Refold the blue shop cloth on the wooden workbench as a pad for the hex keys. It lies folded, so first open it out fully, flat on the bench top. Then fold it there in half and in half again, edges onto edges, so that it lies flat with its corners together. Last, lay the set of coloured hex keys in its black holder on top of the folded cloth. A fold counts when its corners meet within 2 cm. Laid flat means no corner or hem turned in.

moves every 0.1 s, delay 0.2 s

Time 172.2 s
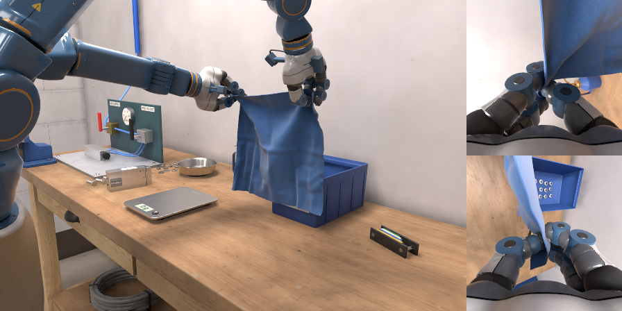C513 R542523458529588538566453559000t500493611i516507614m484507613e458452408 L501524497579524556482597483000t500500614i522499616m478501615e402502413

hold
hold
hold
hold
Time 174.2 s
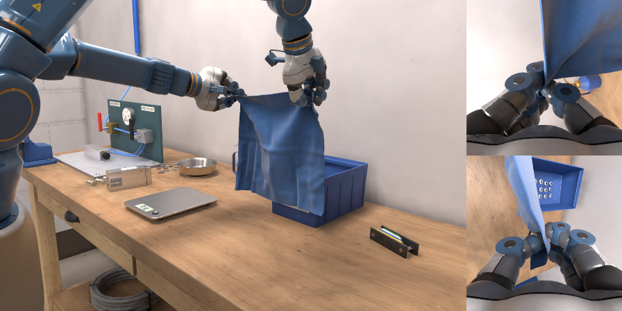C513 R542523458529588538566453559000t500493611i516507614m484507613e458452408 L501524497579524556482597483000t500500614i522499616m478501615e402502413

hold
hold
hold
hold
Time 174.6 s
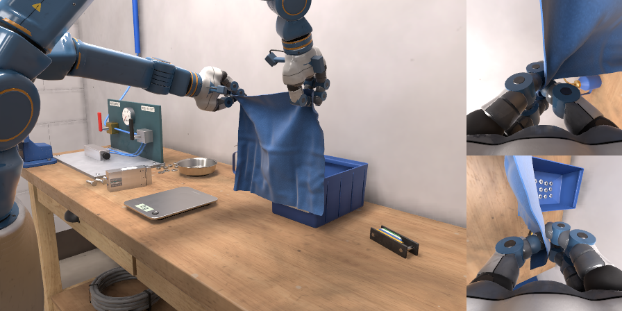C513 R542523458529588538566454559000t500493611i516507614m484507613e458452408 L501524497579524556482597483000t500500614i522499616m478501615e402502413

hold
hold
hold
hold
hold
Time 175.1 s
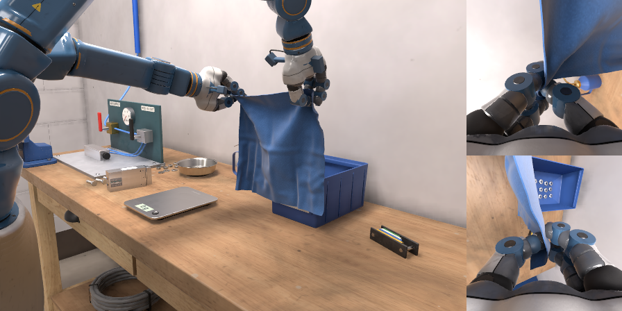C513 R542523458529588538566454559000t500493611i516507614m484507613e458452408 L501524497579524556482597483000t500500614i522499616m478501615e402502413

hold
hold
hold
hold
hold
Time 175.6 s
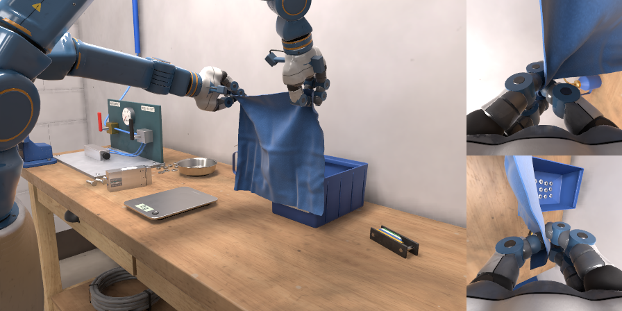C513 R542523458529588538566454559000t500493611i516507614m484507613e458452408 L501524497579524556482597483000t500500614i522499616m478501615e402502413

hold
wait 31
Le497494504
Le495491507
Le494492507
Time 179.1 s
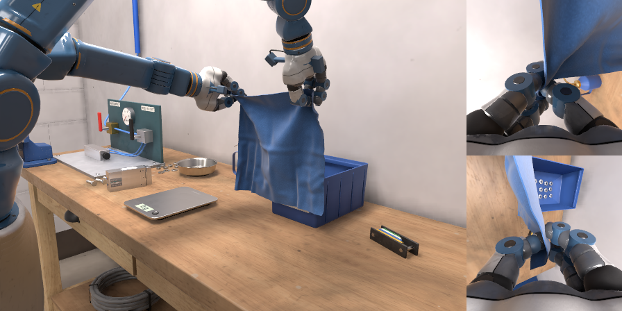C513 R542523458529588538566453559000t500493611i516507614m484507613e458452408 L501524497579524556482597483000t500500614i522499616m478501615e402501414

hold
Le495494506
hold
R500503500 L500503501
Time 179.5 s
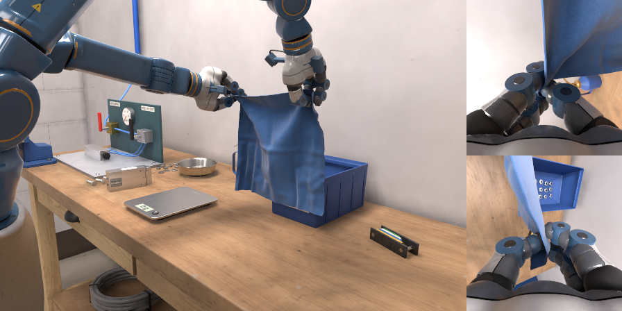C513 R542523458529588538566454559000t500493611i516507614m484507613e458452408 L501524497579524556482597483000t500500614i522499616m478501615e400498416

R501510501 L501509501500500499500
R502515502500499500500 L501513502501500498500
R502516502 L501516502
R501515500500500501500 L500516501501500499500
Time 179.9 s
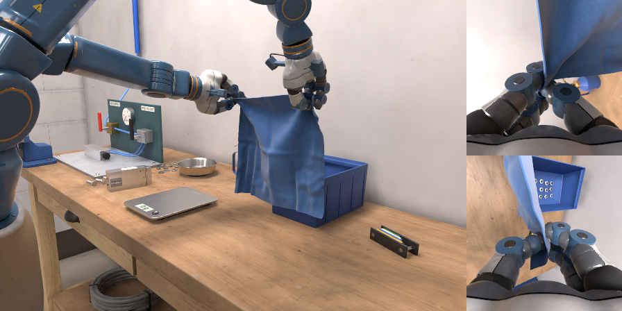C513 R542527458528588538566454559000t500493611i516507614m484507613e459454410 L501527498580523556484597484000t500500614i522499616m478501615e401501416

R498515498 L498515500500500498500
R496514495500500501500 L496513497499500499500
R494512494500499501500 L493512494497500501500
R490510491500499501500 L490510491495500504500
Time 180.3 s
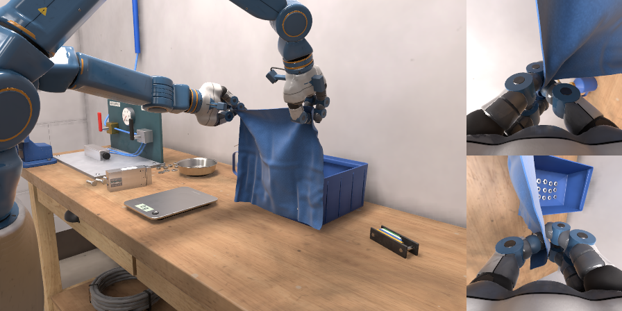C513 R542534458527589538566455559000t500493611i516507614m484507613e461455410 L500535498580522556485598483000t500500614i522499616m478501615e403506414

R487508487500500501500 L487509489493500506500
R485509486500500502500 L486509487492500508500
R485510485 L485511485492500509500
R485512485500500501500 L484513485492500508500
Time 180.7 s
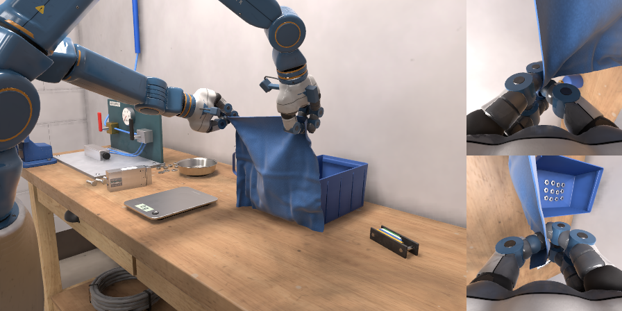C513 R536538453525589538567456560000t500493611i516507614m484507613e460453407 L495539493578533554477594474000t500500614i522499616m478501615e402496411

R484514485500500501500 L484514485493500508500t500489491
R483517483500500501500 L484517484494500508500
R483521483 L483521483494501507500
R483523483500500501500 L483524483494500506500
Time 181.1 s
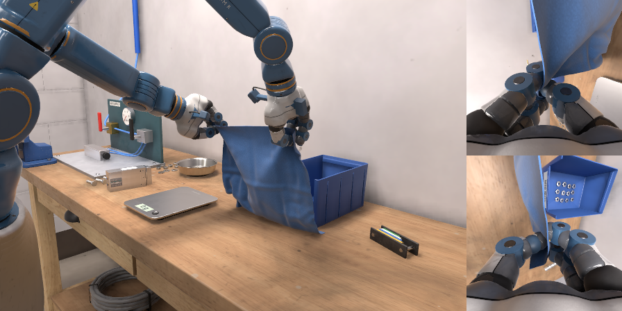C513 R529545446524589538567457560000t500493611i516507614m484507613e459450401 L488546487572548549466587465000t500500614i522499616m478501615e399486410

R482525482 L483525484494500507500
R482525482 L483525483495500507500
R482525482500499501500 L481525483495500507500
R482525482 L482525483495500507500
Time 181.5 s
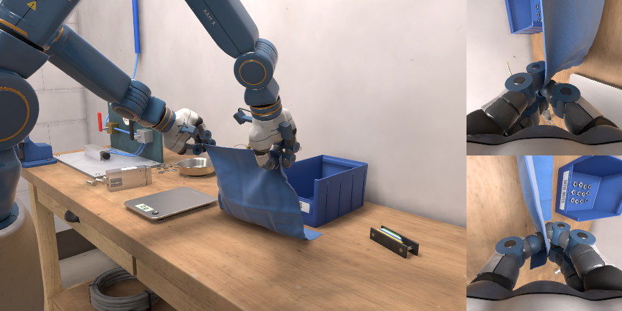C513 R521556438523590538568457560000t500493611i516507614m484507613e461450397 L480557479567559545458580458000t500500614i522499616m478501615e398483408

R482525482 L483525484495500506500
R481525482e509506494 L482525483494500506500
R481525482500500501500 L482524483495499507500
R481524482 L482524483495499507500
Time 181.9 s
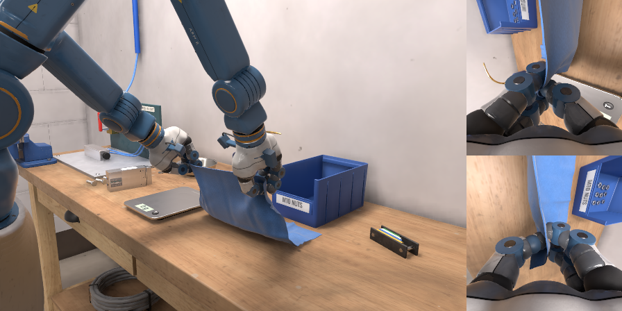C513 R513567430522590538568458560000t500493611i516507614m484507613e465452393 L472568472561569540450572452000t500500614i522499616m478501615e397481408

R481524482 L482525482495500507500
R481525483 L482524483495500506500
R483523483500500501500 L482523484495500506500
R485521484 L485521485495500506500e499501504
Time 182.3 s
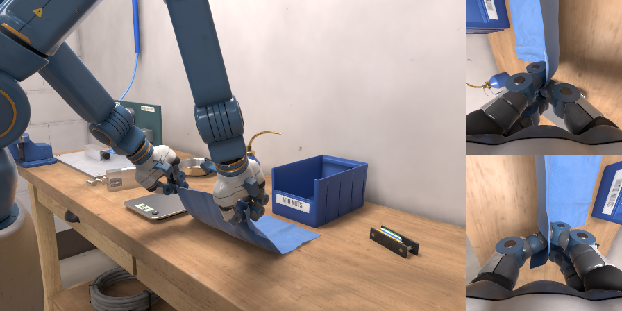C513 R504579423521590538568458560000t500493611i516507614m484507613e469456395 L464579464553577535444563446000t500500613i522499616m478501615e397481408

R486518486 L487518488496499505500e499502504
R488516488500499500500 L488516488496499504500e499502505
R488516489500499501500 L488515489496500504500e497501508
R490515490 L490514491497500504500e498502508
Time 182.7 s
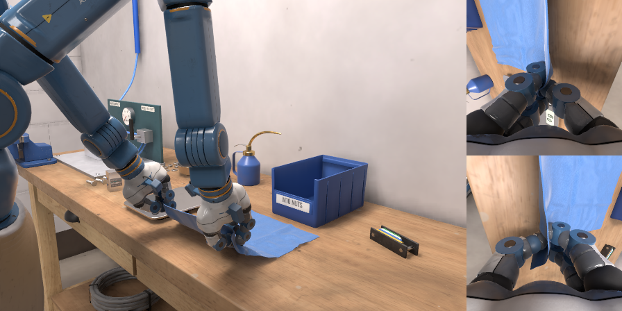C513 R498587416520590538568459561000t500493611i516507614m484507613e474462399 L458587459547583530440555442000t500500613i522499616m478501615e397482409

R492512492500500501500 L492512493497499503500e500503504
R494510494500500501500 L493510494e502504500
R495509495500500501500 L494509495498499501500e502504499
R496506496500500501500 L496506497e502503499
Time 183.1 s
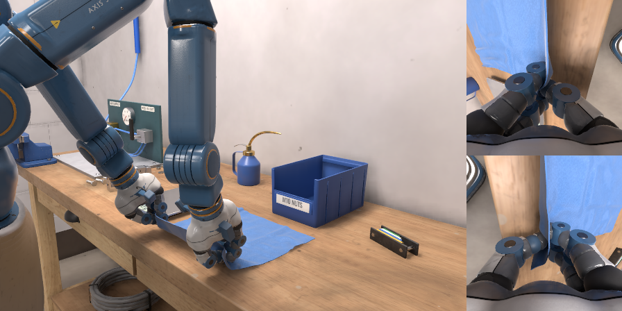C513 R494593413518590538569460561000t500493611i516507614m484507613e477467402 L454593455543586527438550439000t500500613i522499616m478501615e397483411

Le501502500
hold
hold
hold
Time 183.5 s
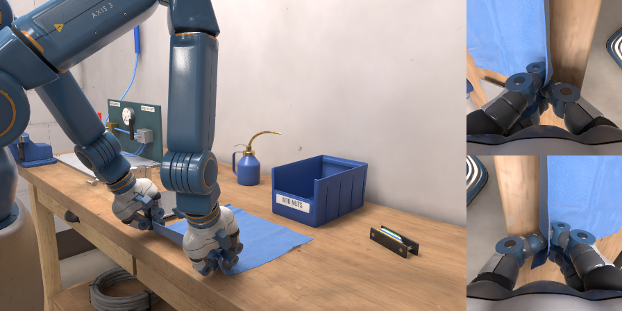C513 R493595412518591538569461561000t500493611i516507614m484507613e478469402 L453595455542587526438549438000t500500613i522499616m478501615e398484410

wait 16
R500498499t500504498i499496498m501496498 L499498499t500491493i494507496m506505497
R500497499t500498501i499501501m501501501 L499497499t500500498i494499500m506497501
Rt500491504i499507503m501508503 Lt500513502i494489502m506488504
Rt500488504i499510503m501510503 Lt500518503i494484502m506482504
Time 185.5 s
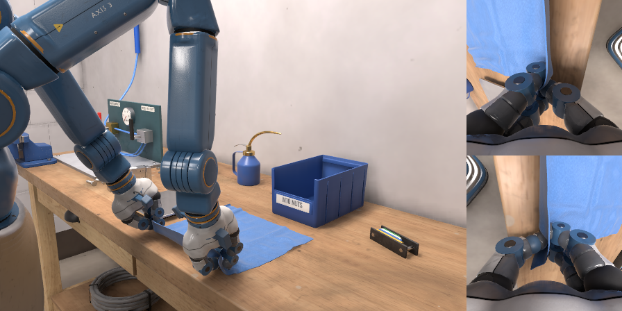C513 R493594412518591538569461561000t500493611i516508614m484507614e478468402 L453594454542587526438549438000t500500614i522499616m478500615e397483410

Rt500490504m501509503 Lt500519503i493482501m507481503
Lt500514501i495485500m506483501
Ri500503501m500503501 Lt500506500i498492501m502492500
Lt500501500i500497501
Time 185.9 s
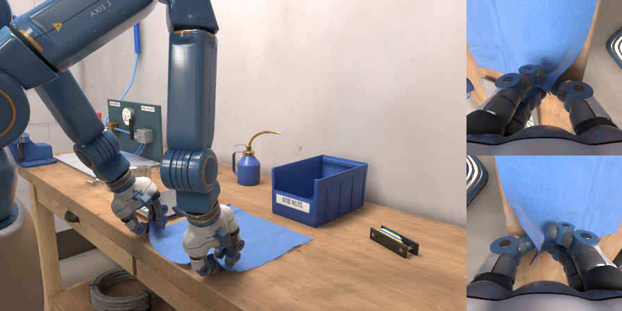C513 R493594412518591538569461561011t500482615i515516617m485516617e478468402 L453594454542587526438549438007t500517616i516487617m484487618e397483410

Lm499500500
Li500501500m500502500
Lm500501500
R501499499 L499499500
R503497496 L496497503
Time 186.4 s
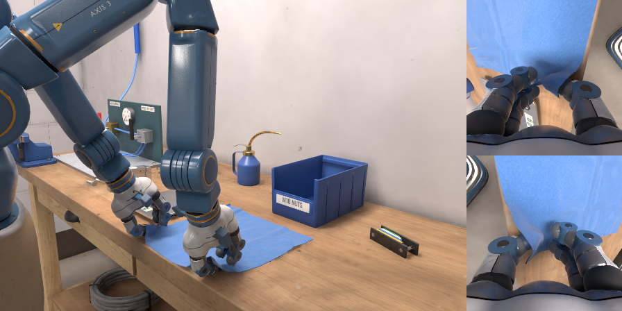C513 R493594412518591538569461561014t500481616i515517617m485518617e478468402 L453594454542587526438549438014t500520616i515482617m485483618e397483410

R506495493 L494496506
R507495492 L493496506
R507496491t500499500i500501500m500501500 L493495506t500501500i500499500m500499500
R507496490 L492495506
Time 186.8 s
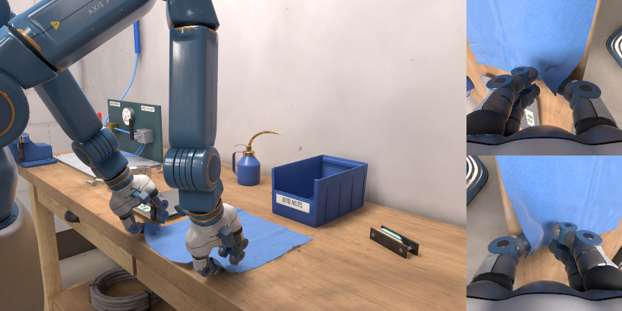C513 R495592409518591538569461561014t500481616i515517617m485518617e478467399 L451592457542587526438549438014t500519616i515483617m485483618e396482411

R506496489 L491495505
R506496488 L490496504m500499500
R506495489t500496500i500504500m500504500 L491494504t500503500i500496500m500496500
R505492491t500493500i500507500m500507500 L494489502t500507500i500493500m500492500
